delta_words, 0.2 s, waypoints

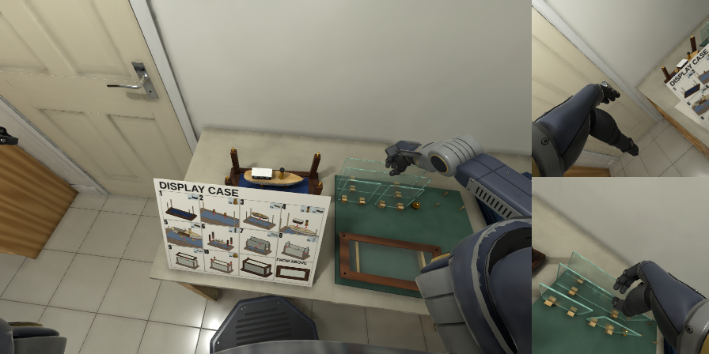R 382 575 411, 0 100 0, 15 0 99, 12, tips 15 33 124, 24 60 125, 6 61 125, -10 40 66, -21 39 60. L -453 301 215, 8 98 19, -36 21 -91, 96, tips 15 12 123, 21 -106 124, 4 -106 125, -13 -107 122, -28 -104 102. Base. Head -9 56. Camera 1533, 0 83 55, 100 0 0

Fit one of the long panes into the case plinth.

R down 11 tipaway 0 open 1t500500500i500500500m500500500r500499500l499500499 L right 0 B500500500
